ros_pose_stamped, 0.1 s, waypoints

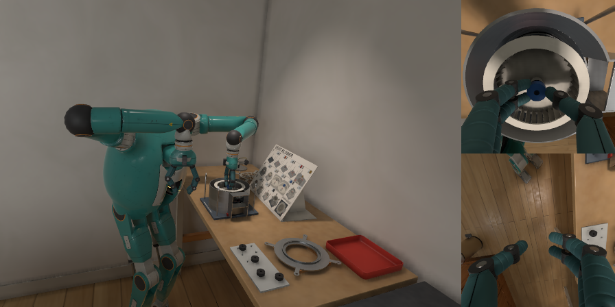R 382 -253 226, 0 0 -100, 71 70 0, 31, tips 0 -24 145, 12 24 146, -12 23 146. L 362 136 118, -1 -1 -100, 68 -73 0, 19, tips 0 18 145, 12 -18 146, -12 -18 146. Base. Camera 967 -1000 615, -46 85 -25, 87 49 8
right_pose: {position: {x: 0.3816, y: -0.2533, z: 0.2260}, orientation: {x: 0.385, y: 0.923, z: 0.001, w: 0.001}}
right_gripper: {position: 0.0309}
right_thumb: {thumb_x: 0.0000, thumb_y: -0.0244, thumb_z: 0.1452}
right_index: {index_x: 0.0115, index_y: 0.0238, index_z: 0.1462}
right_middle: {middle_x: -0.0115, middle_y: 0.0235, middle_z: 0.1463}
left_pose: {position: {x: 0.3624, y: 0.1358, z: 0.1177}, orientation: {x: 0.931, y: 0.364, z: -0.005, w: 0.002}}
left_gripper: {position: 0.0191}
left_thumb: {thumb_x: 0.0000, thumb_y: 0.0182, thumb_z: 0.1447}
left_index: {index_x: 0.0115, index_y: -0.0180, index_z: 0.1464}
left_middle: {middle_x: -0.0115, middle_y: -0.0181, middle_z: 0.1460}
base: {forward: 0.0000, left: 0.0000, turn_left: 0.000}

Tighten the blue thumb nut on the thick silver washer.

right_pose: {position: {x: 0.3814, y: -0.2533, z: 0.2259}, orientation: {x: 0.385, y: 0.923, z: 0.001, w: 0.001}}
right_gripper: {position: 0.0311}
right_index: {index_x: 0.0115, index_y: 0.0238, index_z: 0.1460}
right_middle: {middle_x: -0.0115, middle_y: 0.0226, middle_z: 0.1461}
left_pose: {position: {x: 0.3614, y: 0.1353, z: 0.1187}, orientation: {x: 0.992, y: 0.124, z: -0.008, w: 0.004}}
left_gripper: {position: 0.0049}
left_thumb: {thumb_x: 0.0000, thumb_y: -0.0079, thumb_z: 0.1315}
left_index: {index_x: 0.0115, index_y: 0.0021, index_z: 0.1381}
left_middle: {middle_x: -0.0115, middle_y: 0.0019, middle_z: 0.1377}
base: {forward: 0.0001, left: -0.0001, turn_left: 0.000}
